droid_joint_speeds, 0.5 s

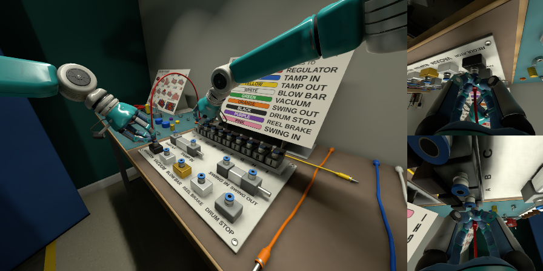R joints 88 13 -100 42 96 -30 -26, 686 10 72, 54 35 -76, 7 89 46, 5, tips 0 -6 122, 2 0 120, 0 12 122, -14 0 122. L joints 61 52 -66 82 106 -47 -89, 558 169 62, 20 -62 -76, 51 73 -46, 1, tips 0 1 119, 6 0 122, 0 -14 121, -12 0 121. Torso joints 485. Base. Head 0 25. Camera 168 0 250, 91 0 -42, 0 -100 0

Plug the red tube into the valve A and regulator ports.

[0.07, 0.03, -0.12, 0.08, 0.09, 0.05, 0.05, 0.76, 0.000, -0.089, 0.051, 0.106, 0.000, 0.079, 0.000, 0.094, 0.070, -0.092, 0.000, 0.070, 0.01, 0.02, 0.01, 0.03, 0.00, -0.01, 0.02, 0.94, 0.000, 0.052, 0.040, 0.081, 0.000, 0.079, 0.000, -0.082, 0.067, -0.080, 0.000, 0.069, 0.001, 0.000, 0.000, 0.000, 0.00, 0.00]
